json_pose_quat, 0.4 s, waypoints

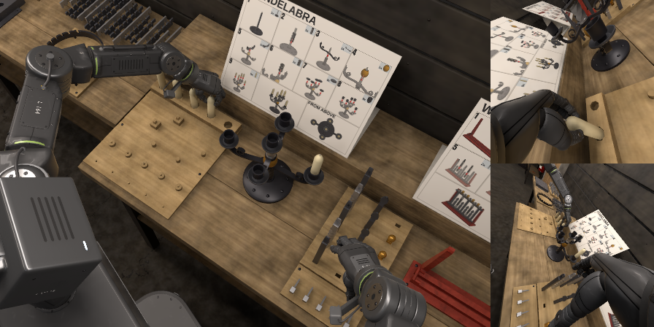R 472 -225 324, 0 0 -100, 44 90 0, 81, tips 13 -10 103, 18 89 104, 3 89 105, -11 90 102, -24 88 86. L 575 386 93, 7 7 -99, -74 67 -1, 15, tips 13 -25 104, 20 -54 105, 5 -51 105, -8 -34 52, -17 -33 47. Base. Camera 188 -290 1190, 28 37 -89, 80 -59 1
{"right": {"position": [0.472, -0.225, 0.324], "rotation": [0.001, -0.226, -0.974, 0.000], "gripper": 0.081, "thumb": [0.013, -0.010, 0.103], "index": [0.018, 0.089, 0.104], "middle": [0.003, 0.089, 0.105], "ring": [-0.011, 0.090, 0.102], "little": [-0.024, 0.088, 0.086]}, "left": {"position": [0.575, 0.386, 0.093], "rotation": [0.049, -0.407, 0.912, 0.019], "gripper": 0.015, "thumb": [0.013, -0.025, 0.104], "index": [0.020, -0.054, 0.105], "middle": [0.005, -0.051, 0.105], "ring": [-0.008, -0.034, 0.052], "little": [-0.017, -0.033, 0.047]}, "base": [0.000, 0.000, 0.000]}

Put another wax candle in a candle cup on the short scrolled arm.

{"right": {"position": [0.471, -0.225, 0.324], "rotation": [0.001, -0.226, -0.974, -0.001]}, "left": {"position": [0.585, 0.361, 0.165], "rotation": [0.044, -0.408, 0.912, 0.016], "gripper": 0.000, "thumb": [0.014, -0.037, 0.101], "index": [0.019, -0.046, 0.103], "middle": [0.005, -0.048, 0.103], "ring": [-0.008, -0.034, 0.049], "little": [-0.018, -0.033, 0.045]}}
